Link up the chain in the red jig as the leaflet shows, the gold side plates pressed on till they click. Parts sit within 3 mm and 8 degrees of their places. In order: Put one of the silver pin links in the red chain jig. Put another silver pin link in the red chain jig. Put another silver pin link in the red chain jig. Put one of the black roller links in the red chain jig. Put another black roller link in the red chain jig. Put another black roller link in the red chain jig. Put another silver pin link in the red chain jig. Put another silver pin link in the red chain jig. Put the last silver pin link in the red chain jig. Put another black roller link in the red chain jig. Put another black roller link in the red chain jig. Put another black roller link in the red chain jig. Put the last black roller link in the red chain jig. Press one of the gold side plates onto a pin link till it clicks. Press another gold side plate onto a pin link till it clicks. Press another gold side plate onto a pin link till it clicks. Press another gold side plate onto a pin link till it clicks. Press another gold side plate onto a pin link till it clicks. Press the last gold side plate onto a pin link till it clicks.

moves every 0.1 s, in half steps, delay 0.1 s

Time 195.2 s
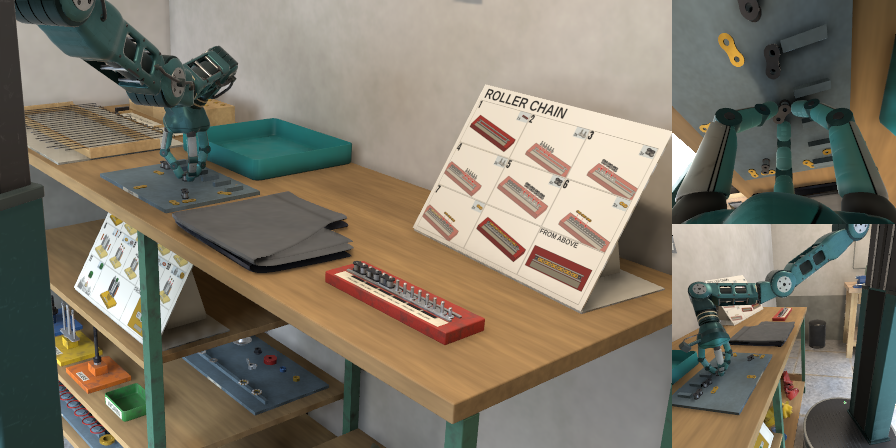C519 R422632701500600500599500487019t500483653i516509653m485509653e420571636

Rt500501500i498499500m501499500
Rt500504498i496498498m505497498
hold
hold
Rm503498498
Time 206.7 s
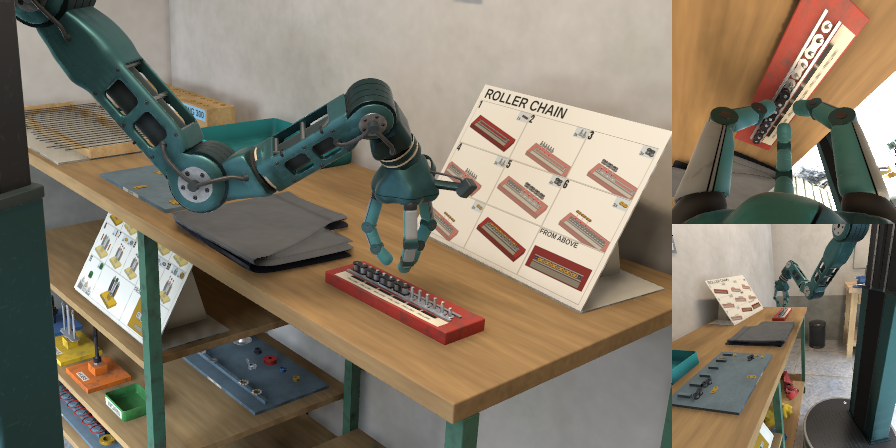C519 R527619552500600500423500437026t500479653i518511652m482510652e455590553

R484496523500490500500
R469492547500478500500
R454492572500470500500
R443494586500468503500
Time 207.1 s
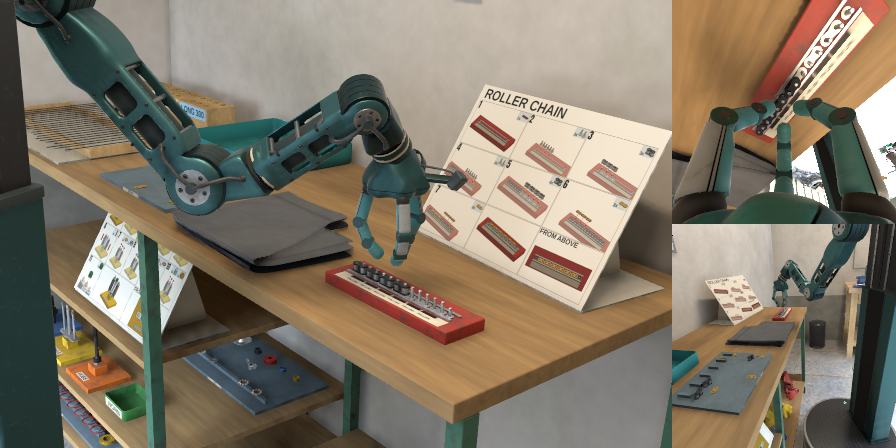C519 R523618558501600500429500429026t500479653i519511652m482510652e453592555

R436496594500466503500
R436498594501466501500
R436502591501466501500
R436502591501468501500
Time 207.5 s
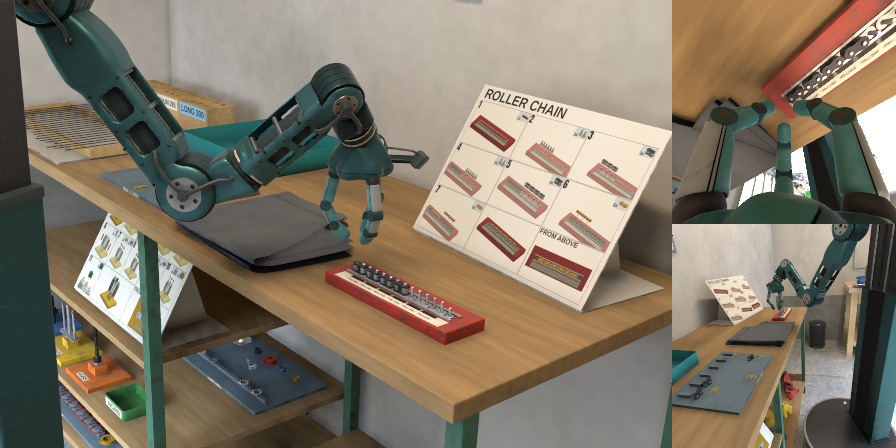C519 R510617577500600500449500414026t500479653i519511652m482510652e447597563

R434502592501468501500
R434502589500466500500
R433502588500466500500
R431502587500466503500
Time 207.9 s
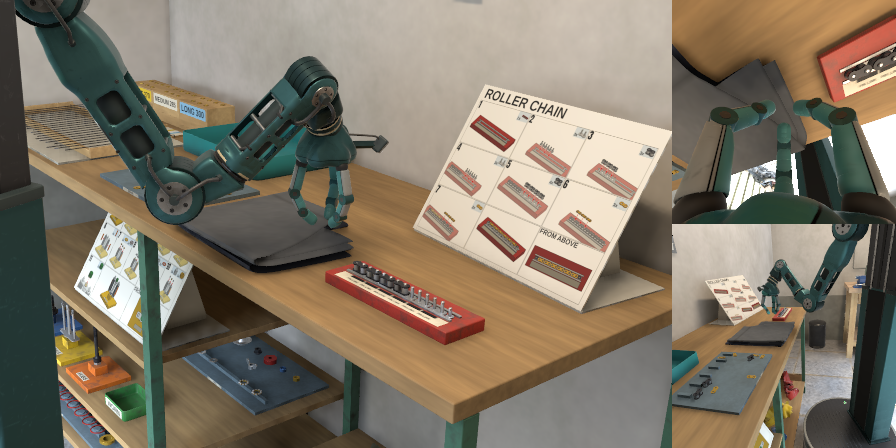C519 R496617596501600500471500404026t500479653i519511652m482510652e440601571

R430502588500466503500
R430504585501466501500
R428504584501468501500
R427504582501468501500
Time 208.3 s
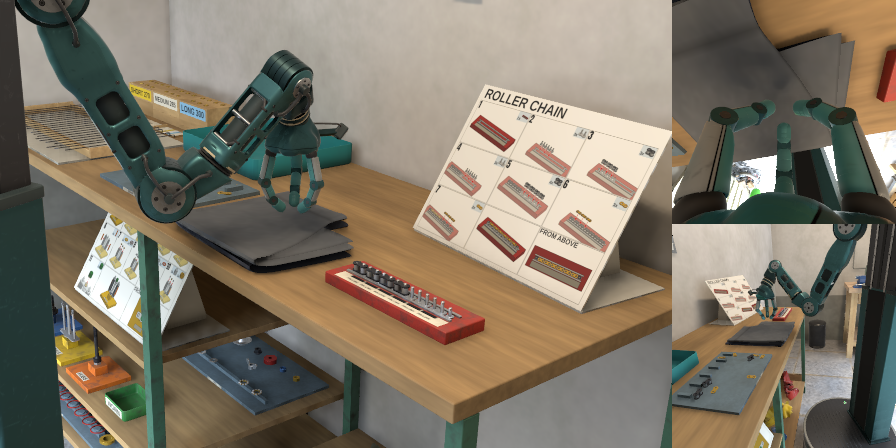C519 R481618614500600499495499400026t500479653i519511652m482510652e434603578

R426504584501466501500
R424506582501466501500
R424506580501466501500
R423506578501466501500
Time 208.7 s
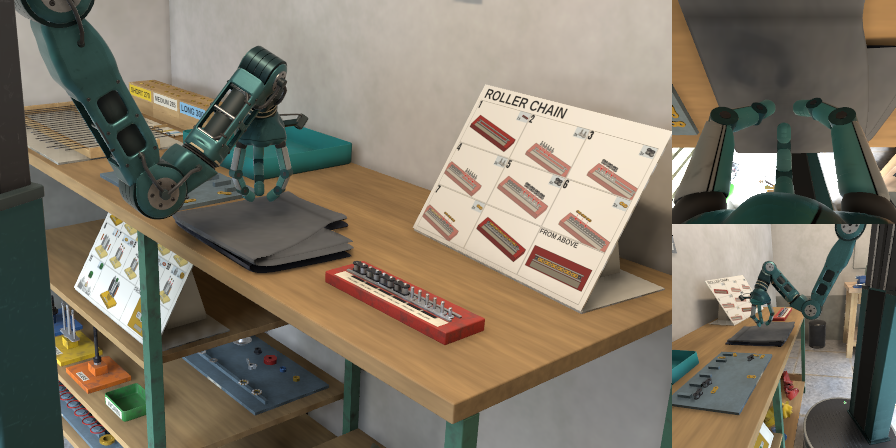C519 R465619632500600499519499402026t500479653i519511652m482510652e428604585

R421506580501468501500
R420506578501468501500
R418506577501466501500
R420504575501466501500
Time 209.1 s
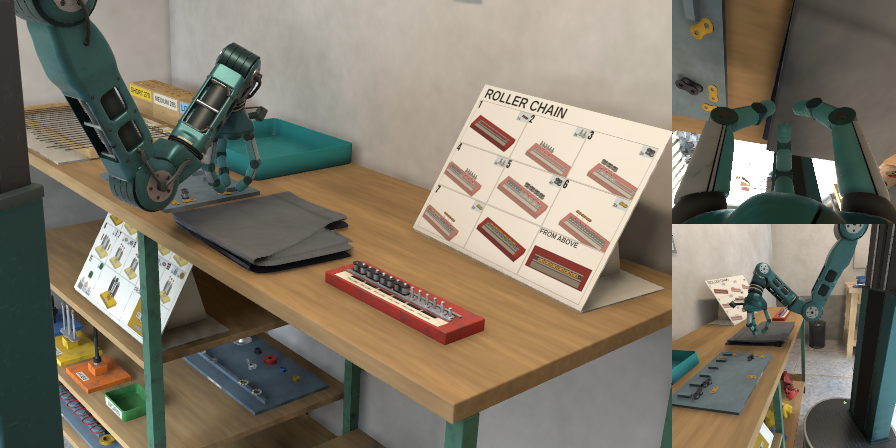C519 R448620648500600499542499409026t500479653i519511652m482510652e423604592

R420508575501466501500
R421512574501468501500
R428514567503470500500
R440512554503474500500
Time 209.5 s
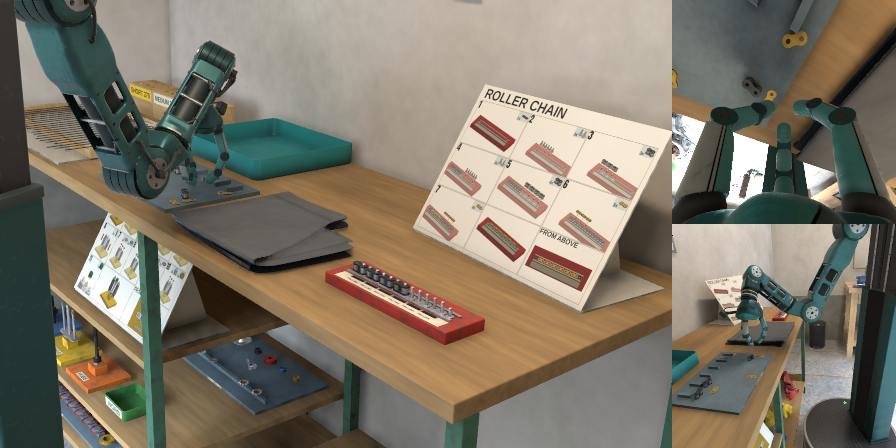C519 R432622664500600499563500422026t500479653i519511652m482510652e418602601

R460510536501482501500
R476508519500490500500
R489504509
hold
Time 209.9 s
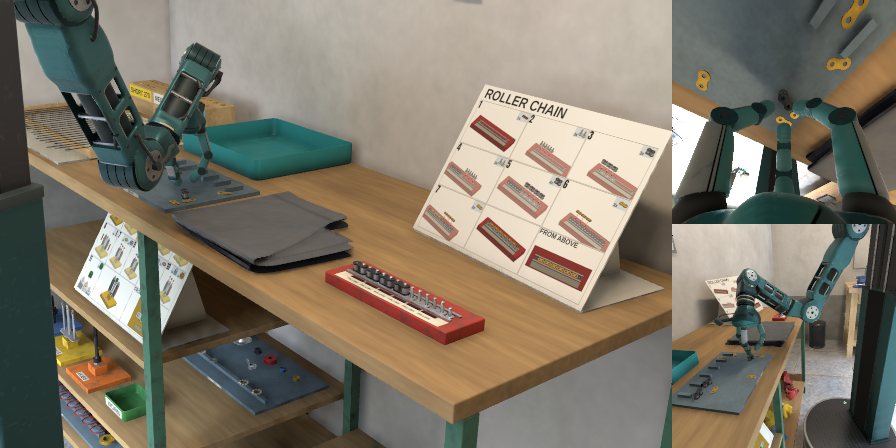C519 R424625670501600499572499430026t500479653i519511652m482510652e415600605

hold
hold
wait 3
R501516499
R503532500
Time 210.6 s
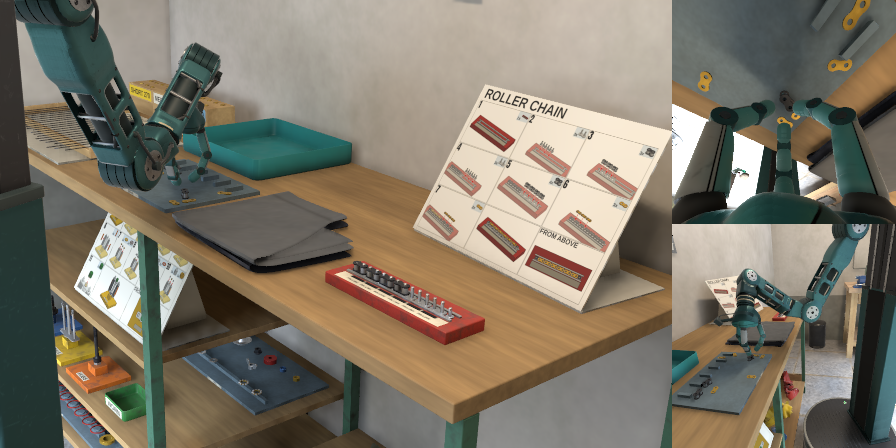C519 R424625671500600500571500430026t500479653i519511652m482510652e415600605

R501536499
R500528500
R500516500
R500506500
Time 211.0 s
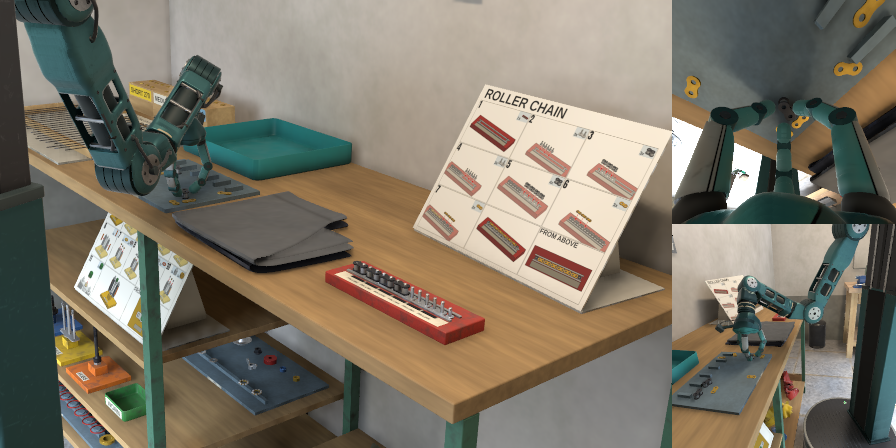C519 R424631670500600500571500430026t500479653i519511652m482510652e414602603

R500502500
hold
Rt500504499i498499500m502499500
R500500500t500506499i496498500m504498500
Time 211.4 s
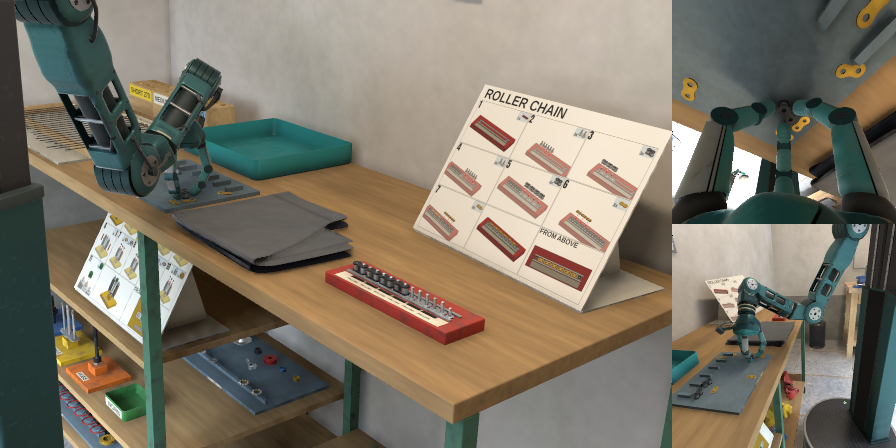C519 R424632671500600500571500430026t500479653i519511652m482510652e414602603

hold
Rt500504500i496498500m504498500
Rt500504500i496498500m504498500
Rt500499500i499500500m504498500
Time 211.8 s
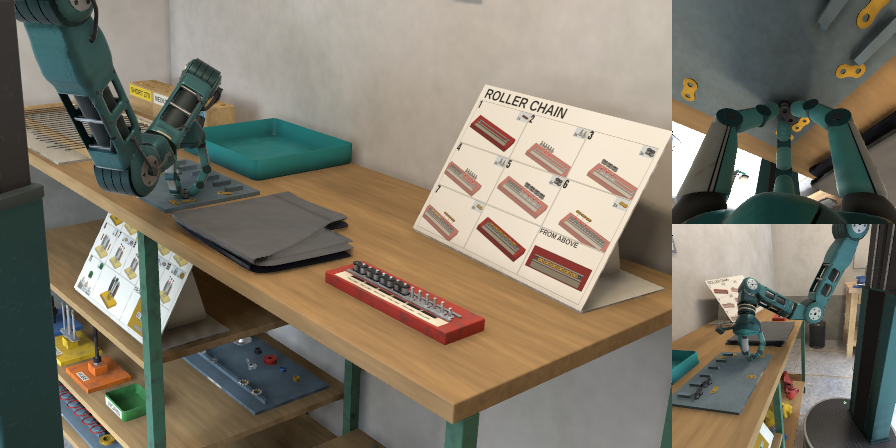C519 R424632671500600500571500430017t500485652i515509653m486508652e414602603

Rt500501499i497498498m503499498
Rt500502499i496498498
Rm502499498
hold
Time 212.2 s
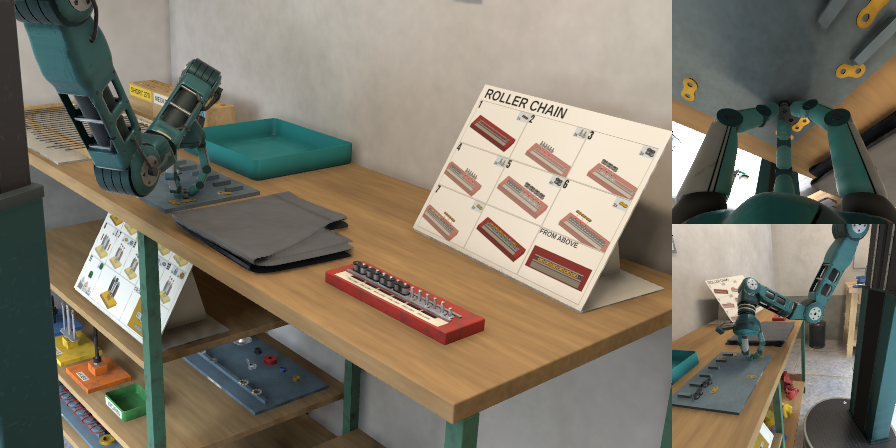C519 R424632671500600500571500430015t500485652i515509653m487508652e414602603

hold
R500490500
R500480500
R500470500
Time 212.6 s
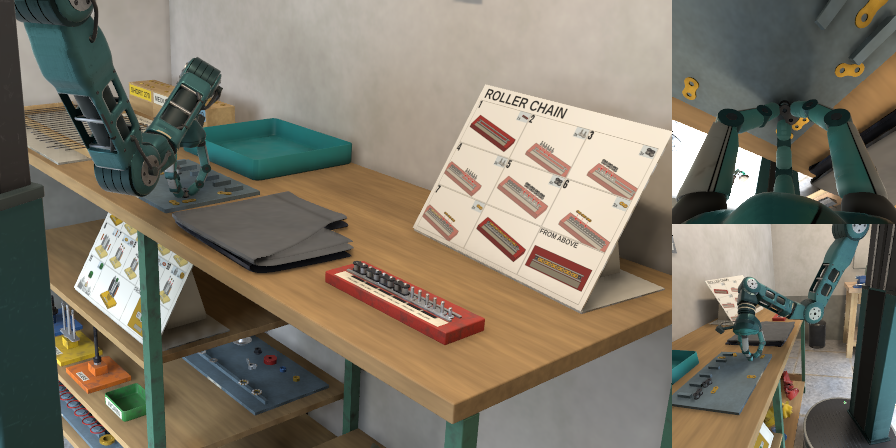C519 R424631671500600500571500430015t500485652i515509653m487508652e414602603

R501468501
R502478507500510500500
R502490513500522500500
R502498518500530500500
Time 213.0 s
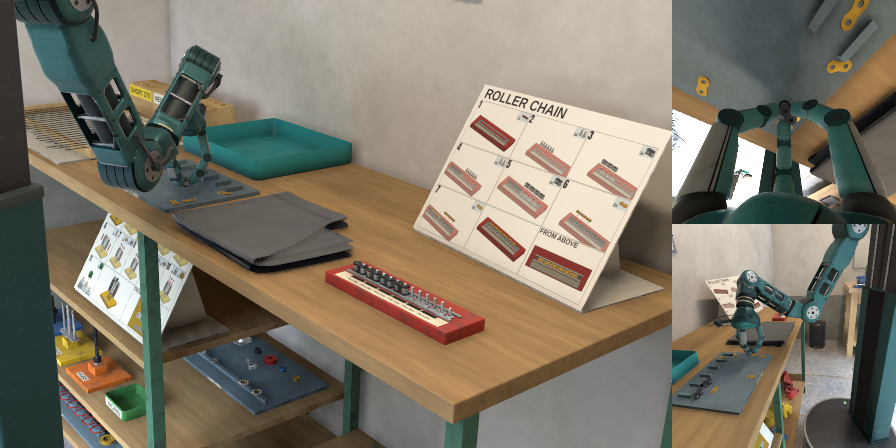C519 R424626671500600500568500427015t500485652i515509653m487508652e415600605

R503498523501532501500
R502498524500532500500
R503498525500532500500
R503500525500534500500
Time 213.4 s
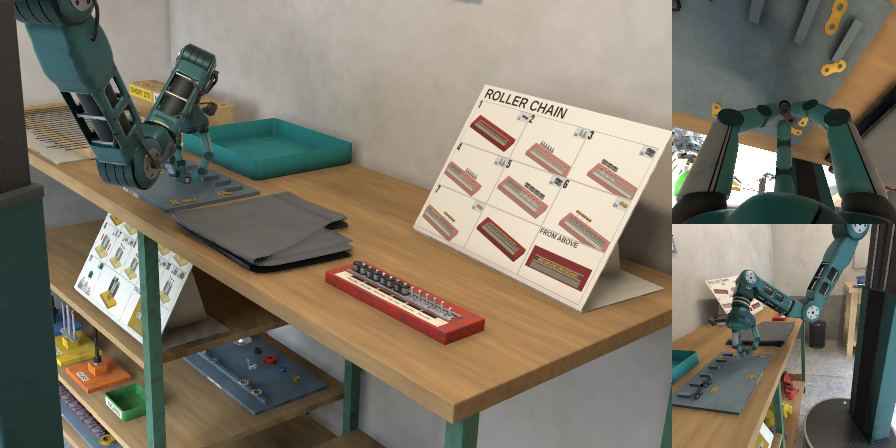C519 R425625676500600500550500413015t500485652i515509653m487508652e414600606

R503500523500534500500
R503500523501532499500
R503500523501532499500
R503500523500530500500
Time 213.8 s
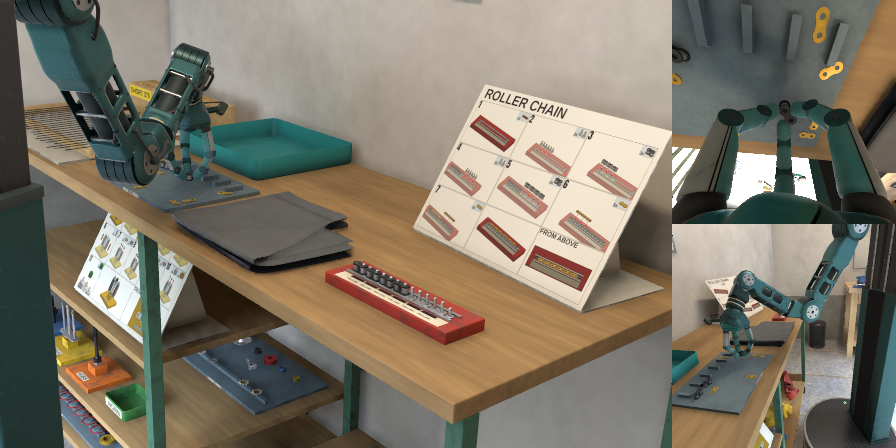C519 R426625681500600500527500404015t500485652i515509653m487508652e413599608

R502500518500526500500t500502499i495499498
R502502513501518499500
R500504506501510499500
R499516501i495499498
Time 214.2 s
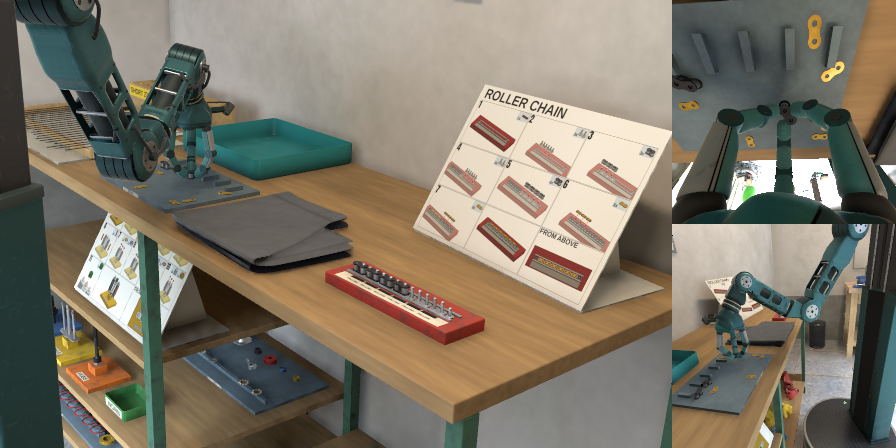C519 R426626685500600500511500401015t500485652i515509653m487508652e412598610

R500530500i495499498
R501532499500500500500i495499498
R501522499i495499498
R500510500i495499498
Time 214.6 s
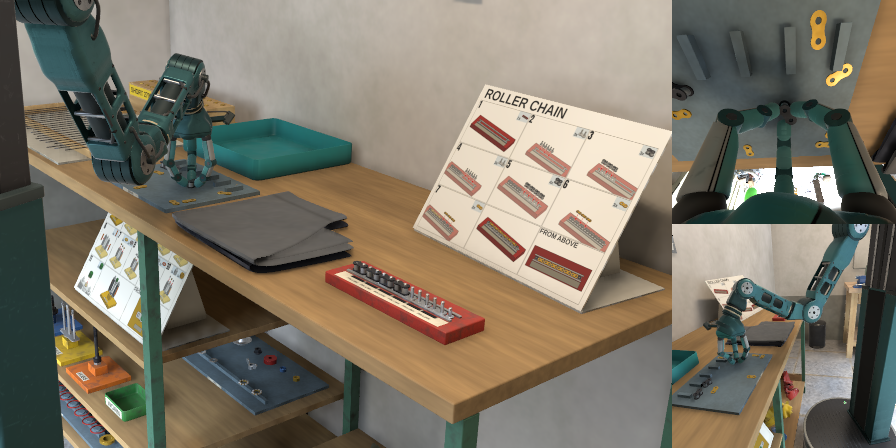C519 R426631685500600500510500400015t500485652i515509653m487508652e411599609

R500504500i496499498
Rt500501500i499500500m501500500
Rt500499500i501500500m499500500
R500500500t500498500i501501500m499501500
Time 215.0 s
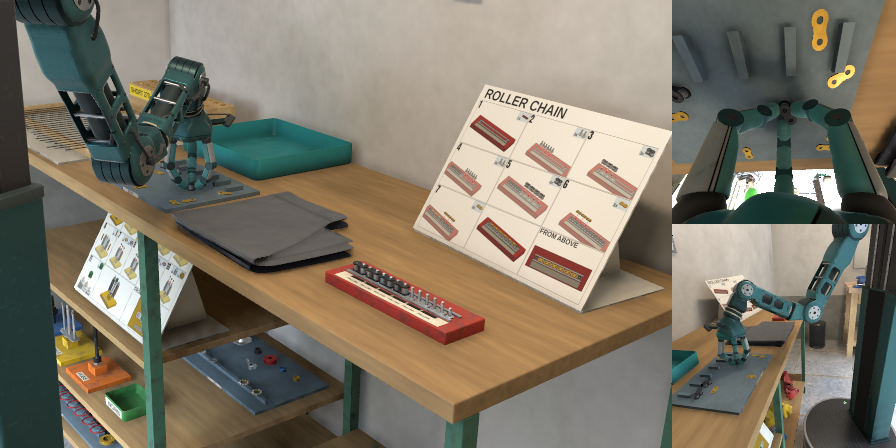C519 R426632685500600500510500400016t500485652i515509653m487508652e411599608

Rt500498500i502501500m498501500
Rt500497500i502501500m497502500
Rt500496500i503502500m497502500
Rt500496500i502501500m497502500
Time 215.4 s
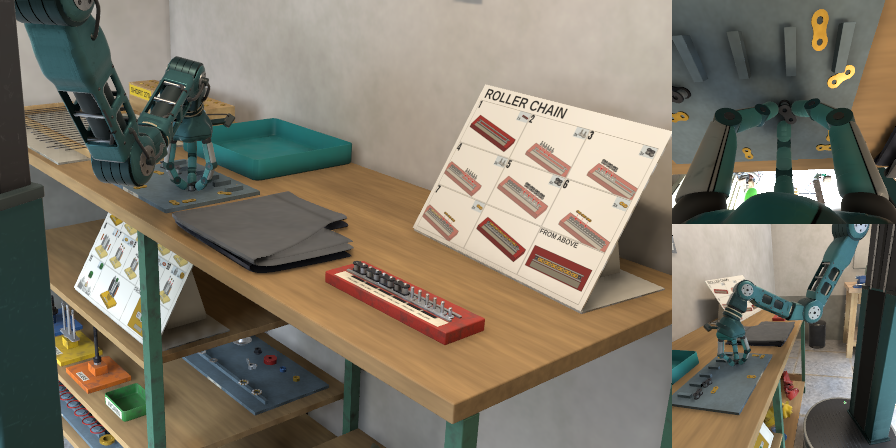C519 R426632685500600500510500400021t500482652i517510653m484509652e411599608

Rt500497500
Rt500498500
R500498500m499501501
R500486500
R500472500
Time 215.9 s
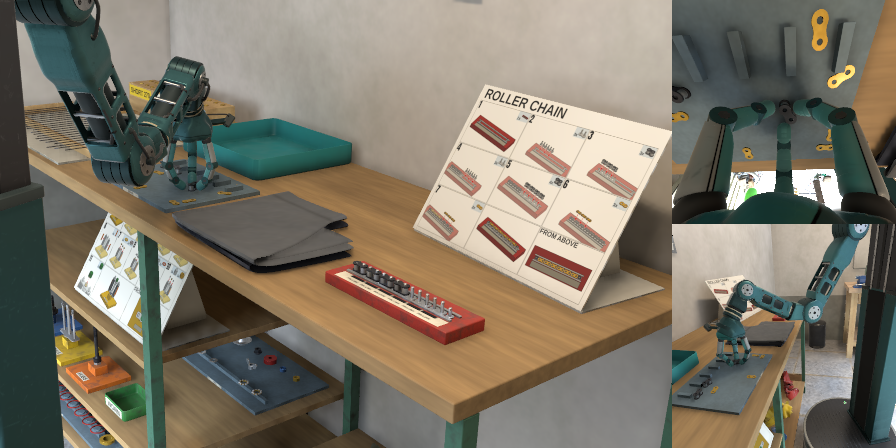C519 R426632685500600500510500400026t500479652i519511653m482510652e411599608

R500466500
R500468500500498500500i498499499m501499499
R501480501500488500500t500501500i499500500m501500500
R503492500500476500500
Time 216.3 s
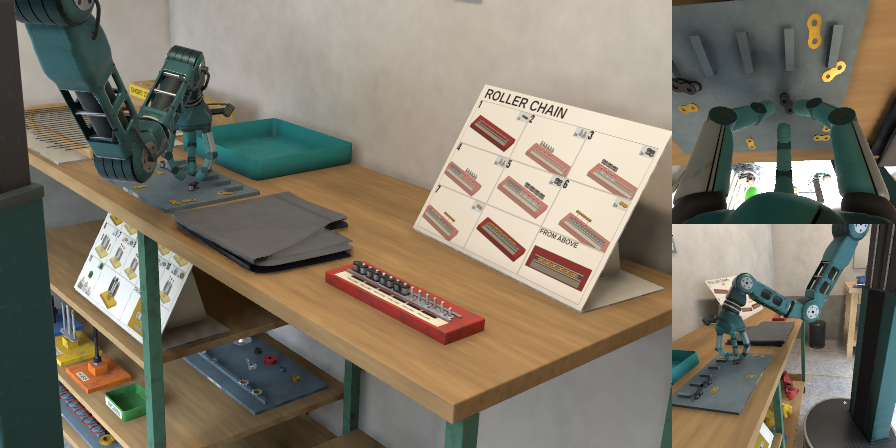C519 R426626685500600500510500401027t500478652i519511653m481511653e412598610

R501500499499468501500
R503500500500464500500
R503500500500464500500
R501500499500464500500
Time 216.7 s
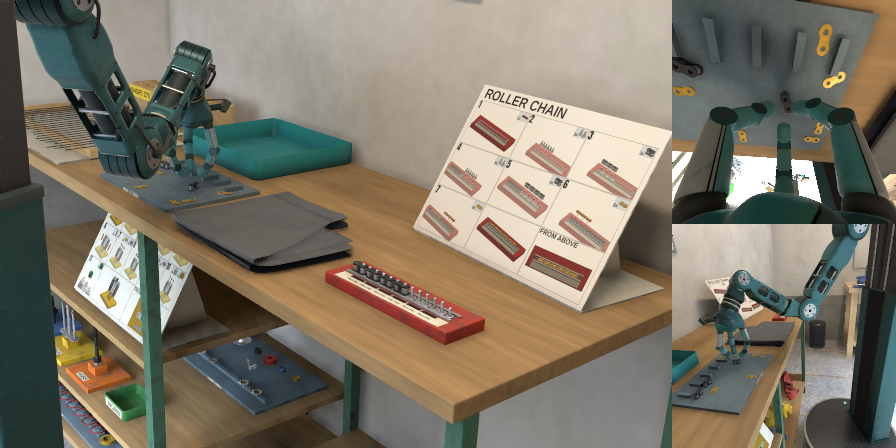C519 R426625685500600500531500405026t500479652i518511653m482511653e414597612

R503500497500464500500
R504500498500462500500
R503498500499462501500
R501500499499464501500
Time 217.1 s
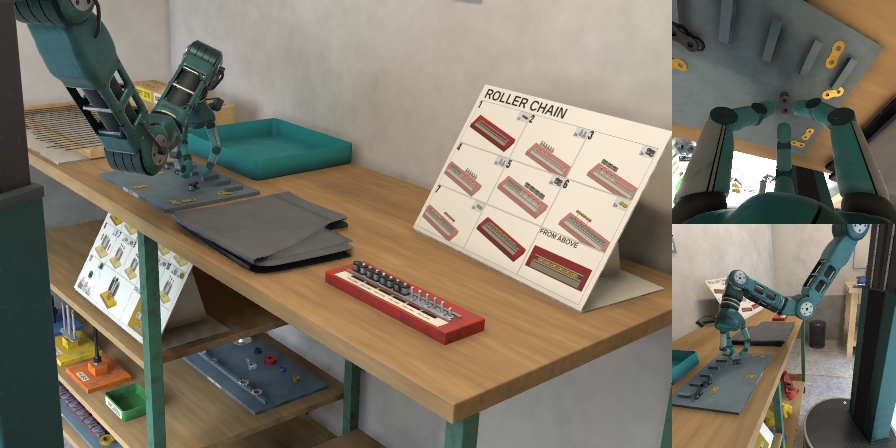C519 R427625684501600500555500417026t500479652i518511653m482510653e416595613

R501500499500464500500
R504500498501464501500
R504500498500462500500
R501500499500464500500
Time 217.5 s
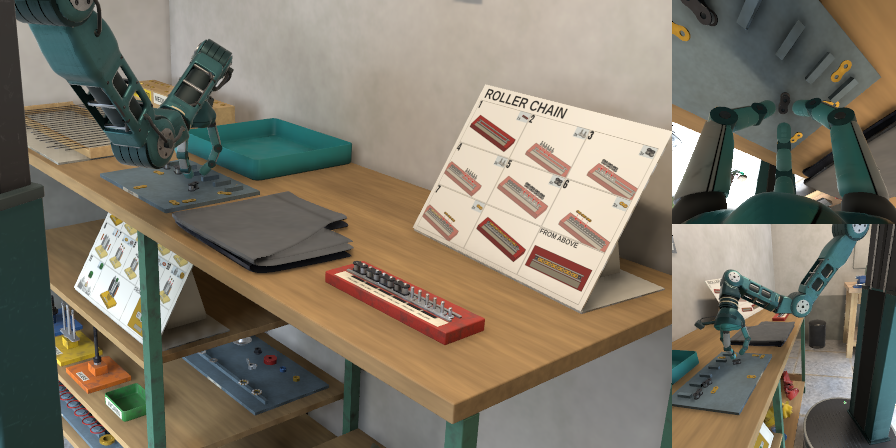C519 R427625684500600500575500434026t500479652i518511653m482510653e419593616

R500498500500468500500
R501500499499472501500
R503500500499480501500
R503500500500488500500
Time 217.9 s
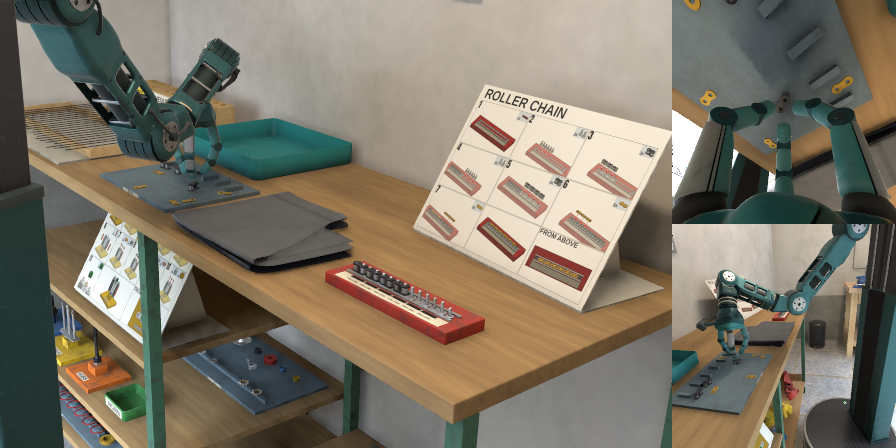C519 R428625684500600500589500454026t500479652i518511653m482510653e420590618

hold
hold
hold
hold
hold
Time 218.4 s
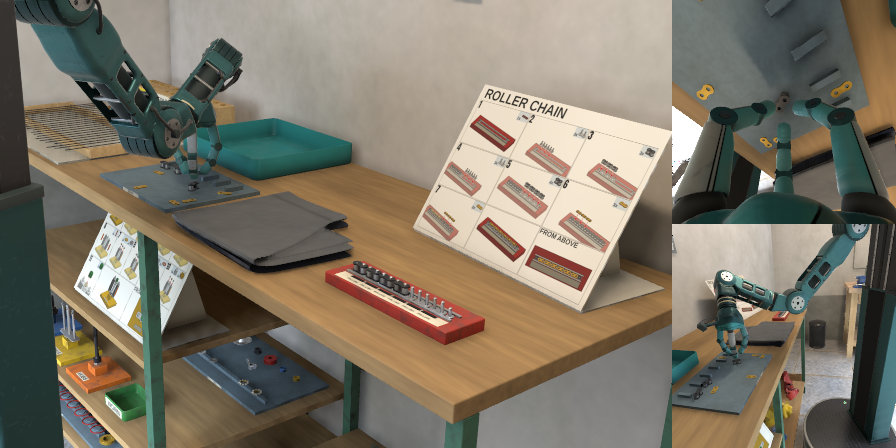C519 R428625684500600500591500459026t500479652i518511653m482510653e421589619

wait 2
R500516500
R501530499
R500534497
R500526500
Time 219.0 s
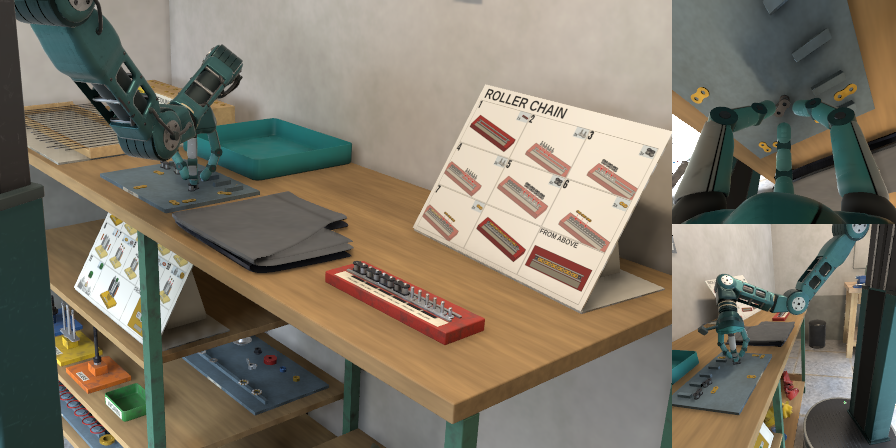C519 R428629684500600500591500459026t500479652i518511653m482510653e421590618

R500516500
R500508500
hold
hold
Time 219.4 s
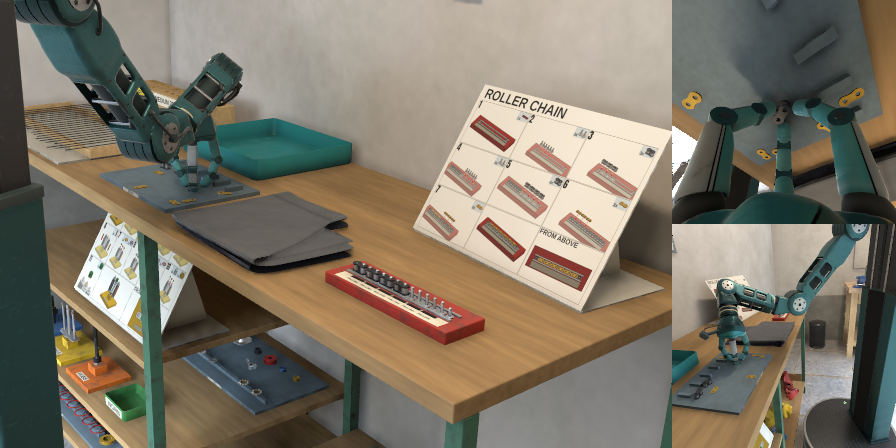C519 R428632684500600500591500459026t500479652i518511653m482510653e420591617

Rt500502500i497498500m503498500
Rt500505500i495497500m505497500
hold
Rt500505500i495497499m505497499
Rt500499500i499499499
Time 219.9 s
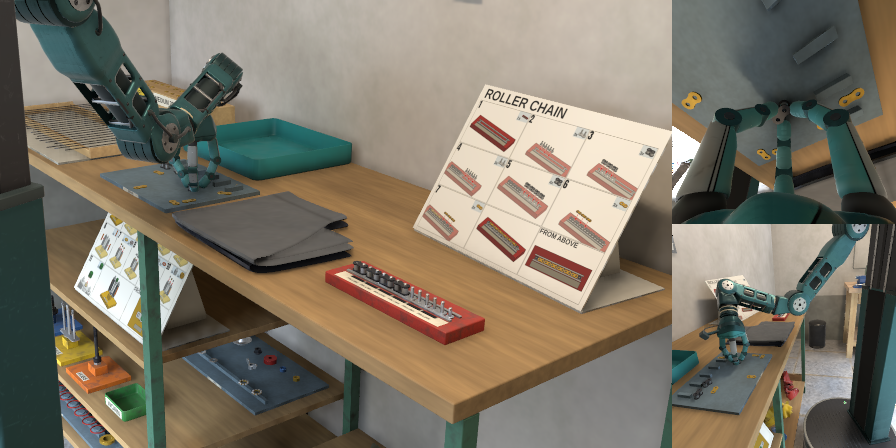C519 R428632684500600500591500459017t500483653i515508653m485508653e420591617

Rt500503499i495497498m504497498
Rt500503498i496498498
Rt500505498
hold
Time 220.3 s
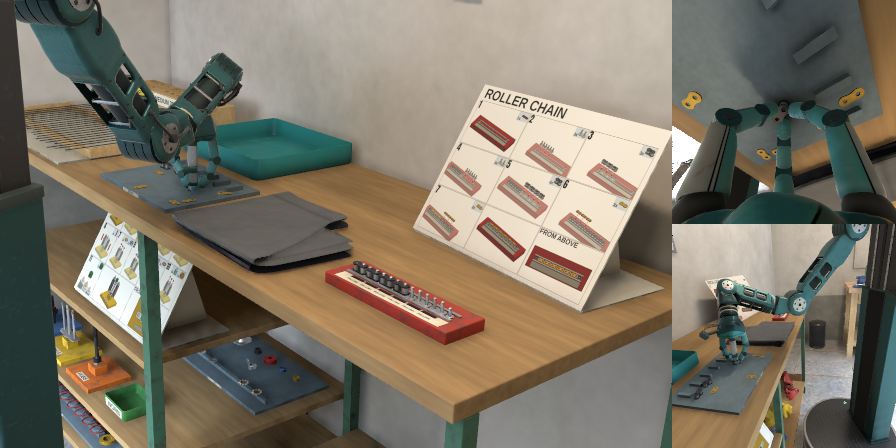C519 R428632684500600500591500459015t500483653i513507652m487507652e420591617

hold
R500490500
R500478500
R501468499
R506464494500502500500
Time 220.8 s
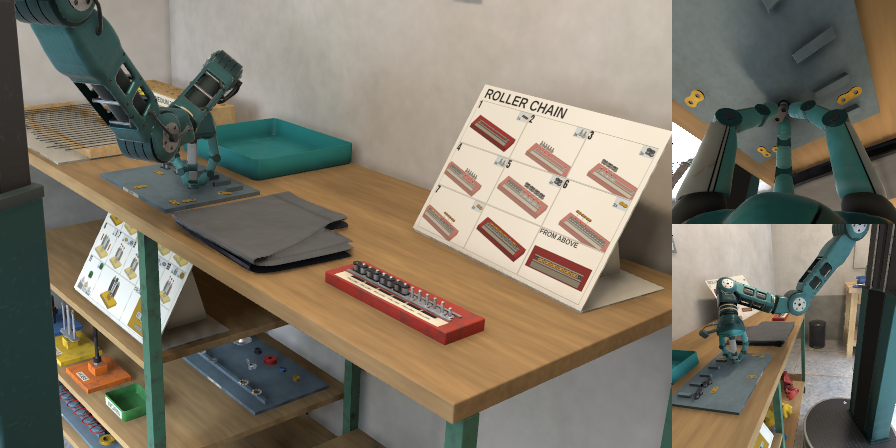C519 R428630684500600500591500459015t500483653i513507652m487507652e420591618

R525470480500512500500
R544480462499524501500
R567488442499532501500i498497499m502497499
R580488430500536500500i498497499m502497499
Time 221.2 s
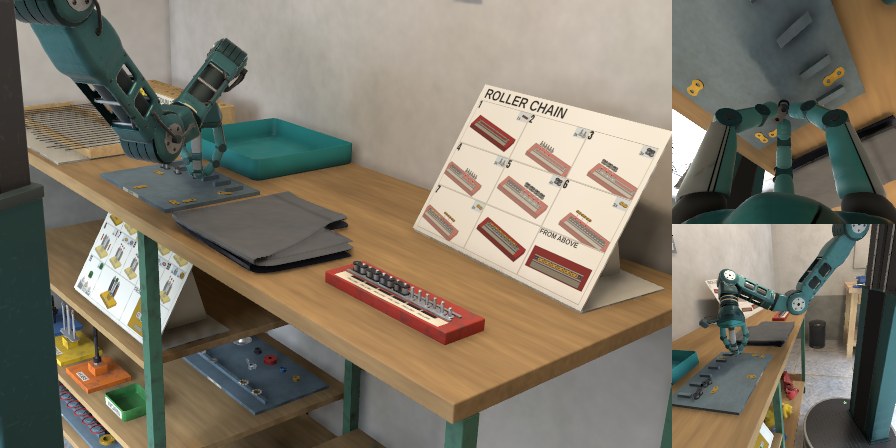C519 R433624680500600500587500451015t500483653i513507652m487507652e423592616

R587486423500538500500i498497499m502497499
R586484422499538499500i498497499m502497499
R584490423499536499500i498497499m502497499
R583496422499536499500i498497499m502497499
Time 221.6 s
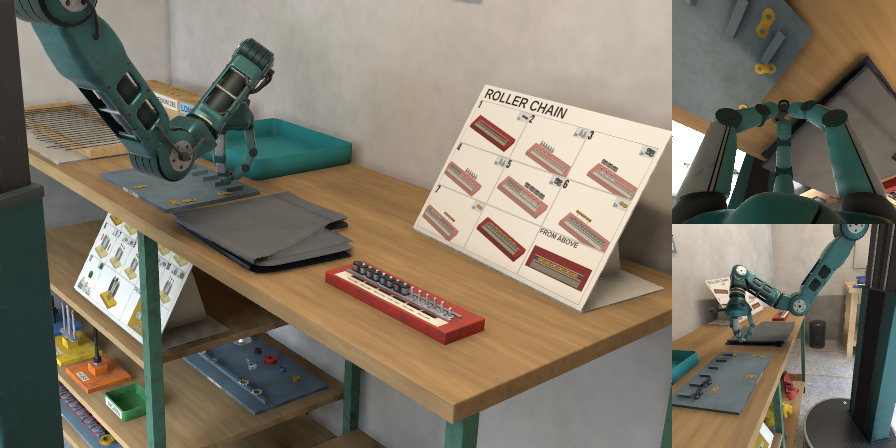C519 R450621664500600501571501430015t500483653i513508653m487507653e429596605

R582500420497536500500i498497499m502497499
R582500420497538500500i498497499m502497499
R580500419500538500500i498497498m502497498
R577500416500536500500i498497498m502497498
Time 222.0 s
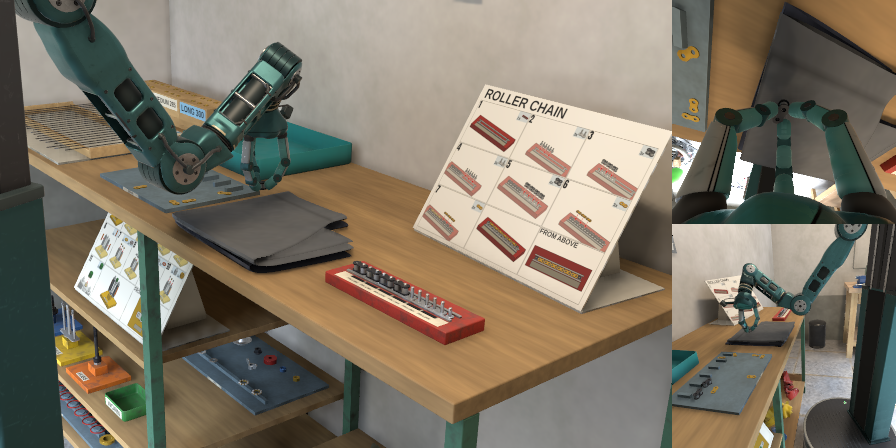C519 R468620648499600500550500413015t500483653i513508653m487507653e435598596

R576500415499536499500i498497498m502497498
R574498413499536499500i499497499m501497499
R570498412499538499500i499497499m501497499
R569498411499538499500i499497499m501497499
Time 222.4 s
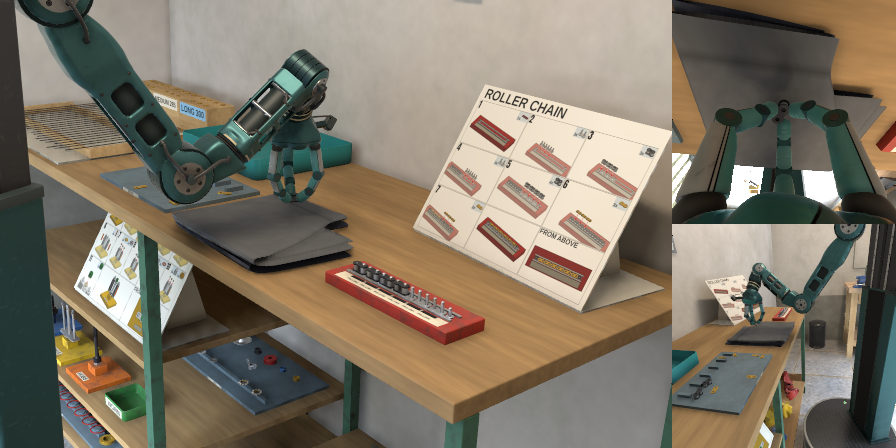C519 R484620630499600500525500403015t500483653i513507652m487507652e440599587

R567498409499536499500i498497499m502497499
R566498408499536499500i498497499m502497499
R561498407499536499500i498497499m502497499
R559498404500536500500i498497499m502497499
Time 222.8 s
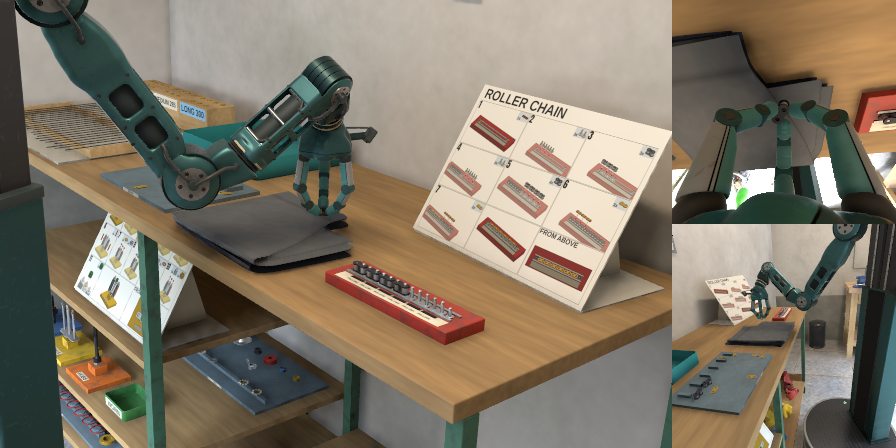C519 R498620611500600500498500400015t500483653i513508652m487507652e445598578

R557498402500538500500i498497499m502497499
R556500401499538499500i498497499m502497499
R554502400499536499500i498497499m502497499
R553500398499536499500i498497499m502497499
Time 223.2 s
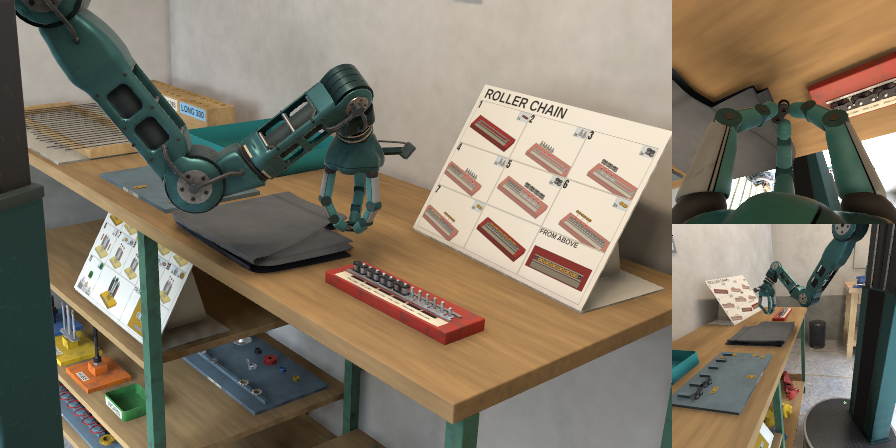C519 R510620590499600500471500404015t500483653i513508653m487507653e449596569

R551500397499538499500i498497499m502497499
R550502396499538499500i498497499m501497499
R547502396499536499500i498497499m501497499
R547502398499536499500i498497499m502497499
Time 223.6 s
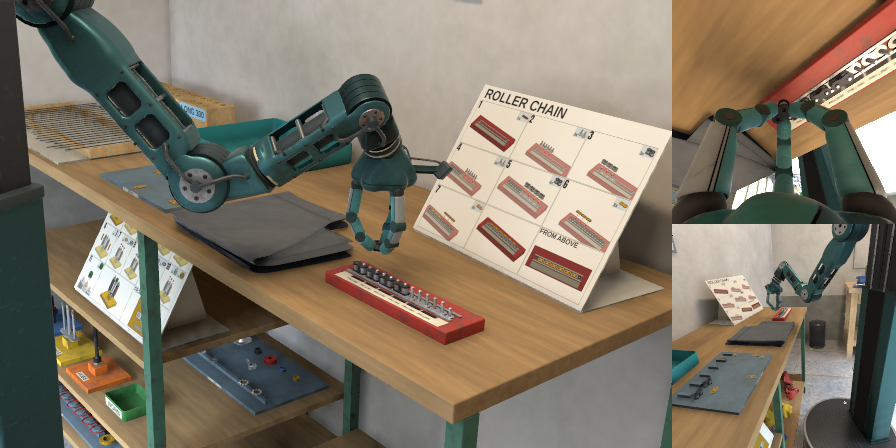C519 R521620569499600500447500415015t500483653i513508653m487507653e454592560

R542506410499532499500i498497499m502497499
R534508424499528499500i498497498m502497498
R523506447499520499500i498497498m501497498
R513504469499512499500i498497498m501497498
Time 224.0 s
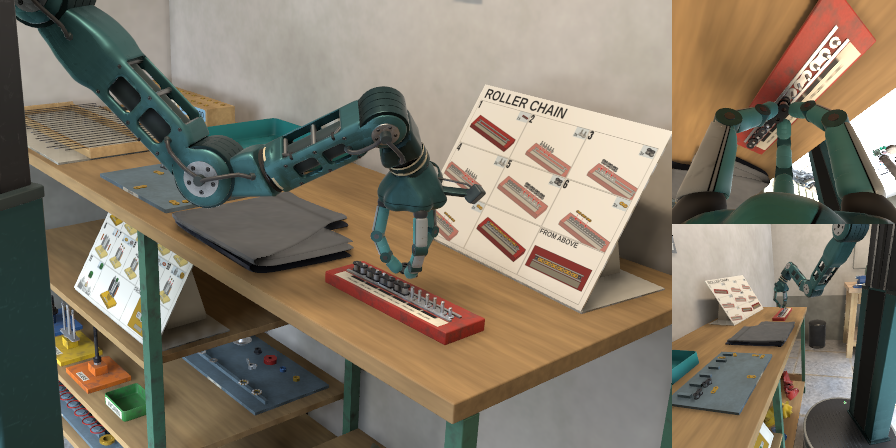C519 R530621549499600500429500430015t500483653i513508653m487507653e458587551

R505502489i499497499m501497499
Ri499497499m501497499
Ri499497499m501497499
Ri498497499m502497499
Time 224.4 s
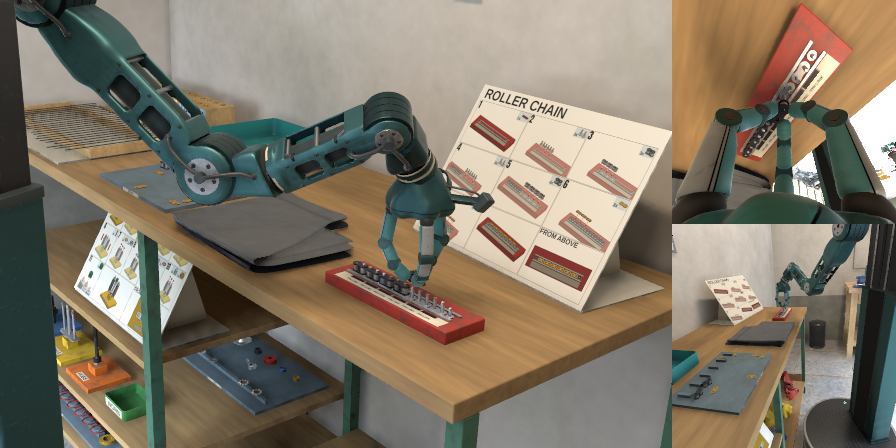C519 R532622545500600500425500434015t500483653i513508652m487508652e458586550

Ri498497499m502497499
Ri498497499m502497499
Ri498497499m501497499
Ri498497499m501497499
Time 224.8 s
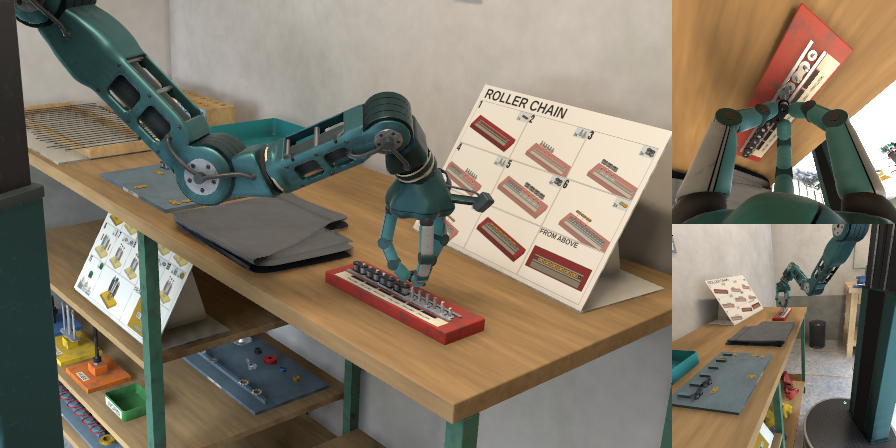C519 R532622545500600500425500434015t500483653i513508652m487507652e458586550

Ri498497499m501497499
Ri498497499m501497499
R500502500i498497499m501497499
R500506500500504500500i498497498m501497499
R500510500500506500500i498497498m501497499
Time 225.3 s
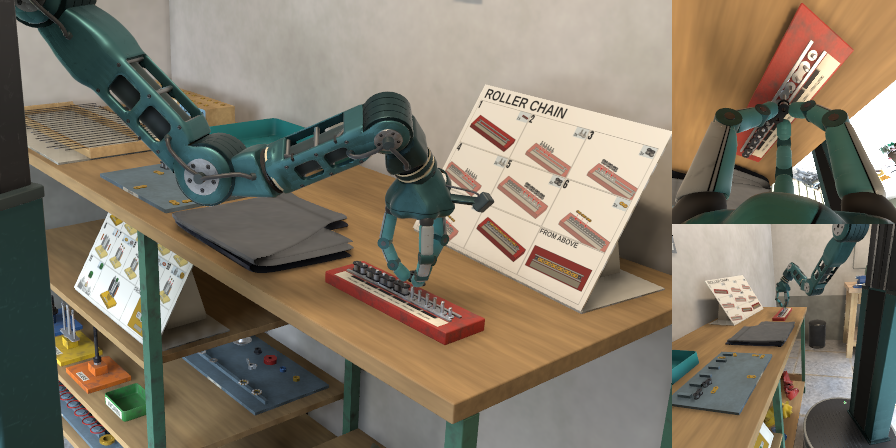C519 R532622545500600500425500434015t500483653i513508653m487507652e458586550

R500510500i498497498m501497499
R500508500i499497499m501497499
R500506500i499497499m501497499
R501504501i499497499m501497499
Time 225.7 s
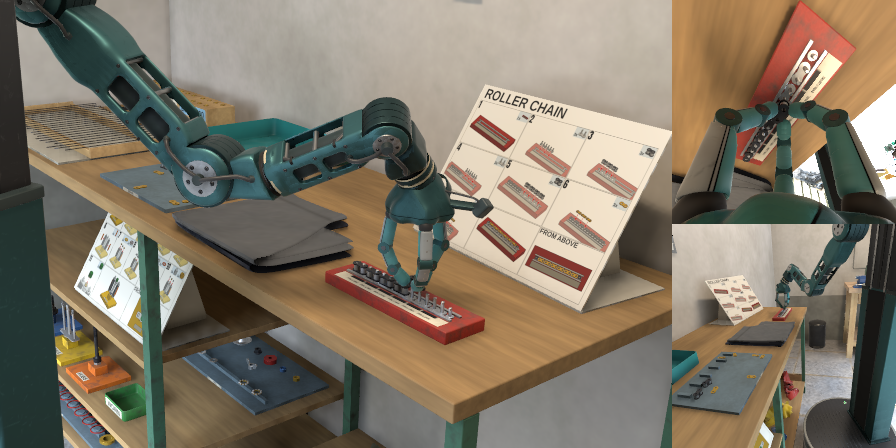C519 R532624545500600500423500436015t500483653i513507652m487507652e458587550

R500502503i498497499m501497499
R497500503i498497499m501497499
R496502499i498497499m501497499
R497502497i498497499m501497499
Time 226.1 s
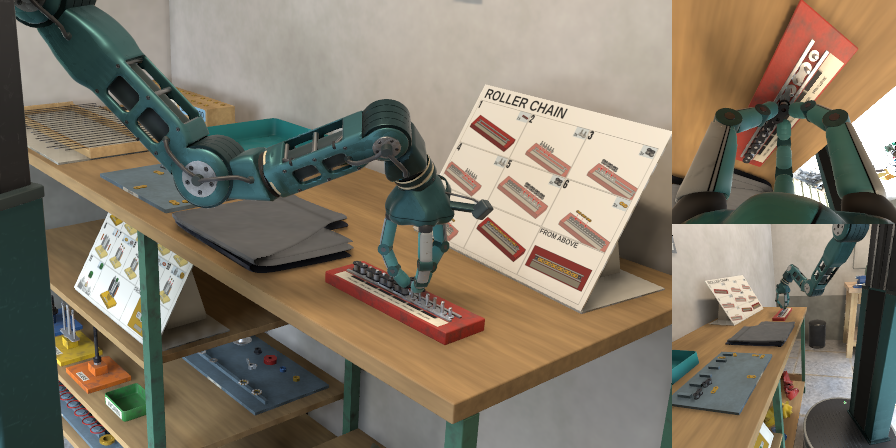C519 R532624546500600500423500436015t500483653i513508652m487507652e457587550

R500500494i498497499m501497499
R501500496i498497499m501497499
R504500498i498497499m501497499
R504500501i498497499m501497499
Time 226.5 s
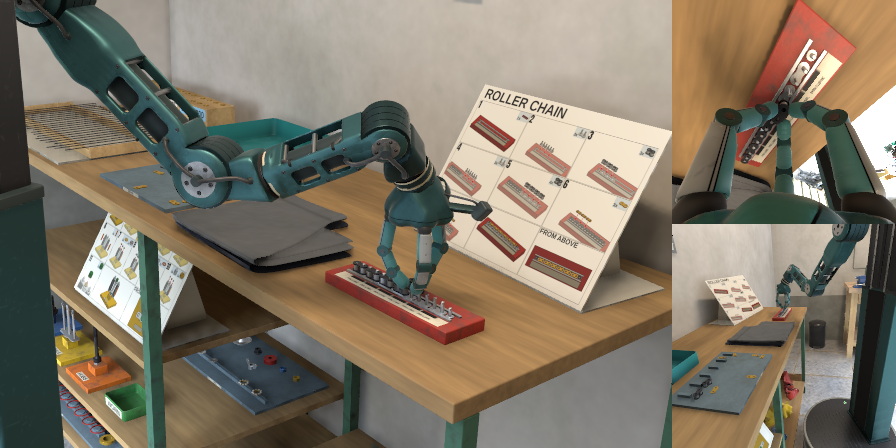C519 R532625545500600500423500436015t500483653i513508652m487507652e457587550

R501500501i498497499m501497499
R497500503i498497499m501497499
Ri498497499m501497499
Ri498497498m501497499
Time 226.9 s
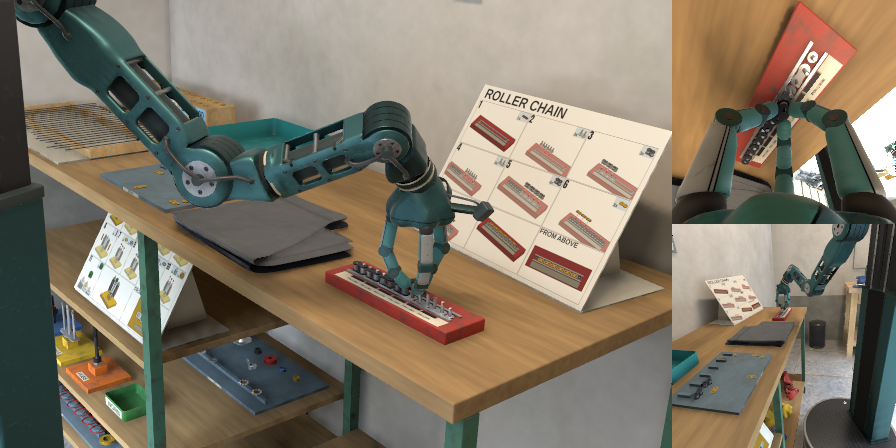C519 R532625545500600500423500436015t500483653i513508653m487507652e457587550

Ri498497498m501497499
Ri498497498m501497499
Ri499497499m501497499
R500500500i499497499m501497499
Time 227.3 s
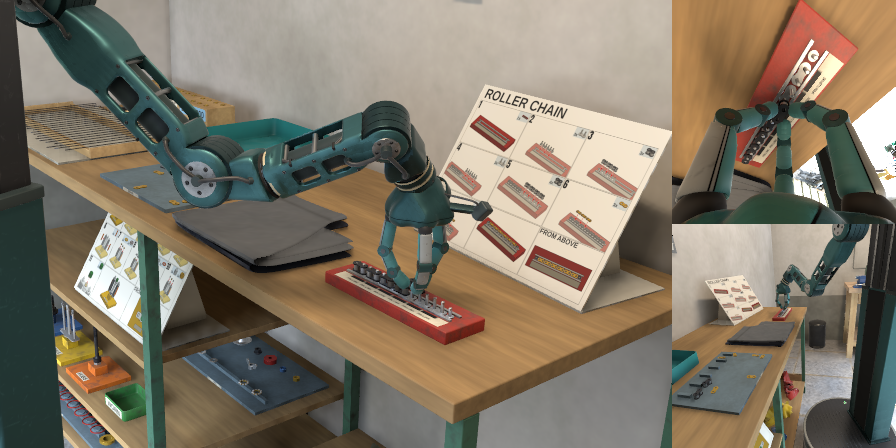C519 R532625545500600500423500436015t500483653i513507652m487507652e457587550

Ri499497499m501497499
Ri498497499m501497499
R500502500i498497499m501497499
R500510500500502500500i498497499m501497499
R500518500500504500500i498497499m501497499
R500516503500504500500i498497499m501497499
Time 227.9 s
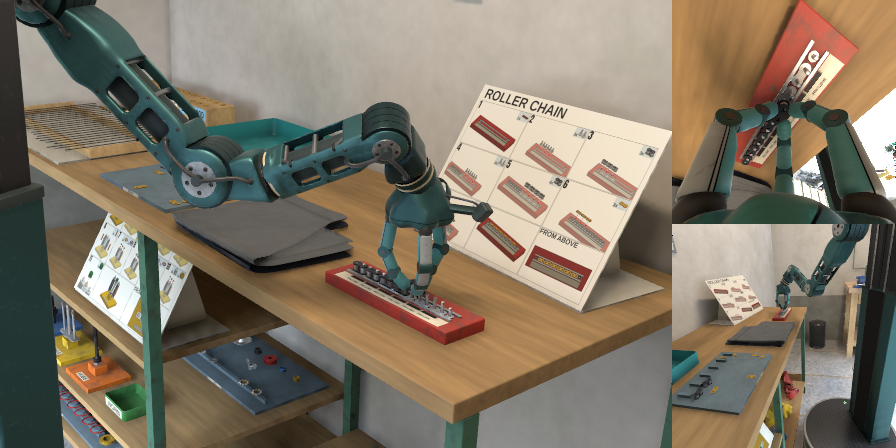C519 R532626545500600500423500436015t500483653i513508652m487507652e457587550

R500512503i498497499m501497499
Ri498497499m501497499
R500502500i498497499m502497499
R499502499i498497499m502497499
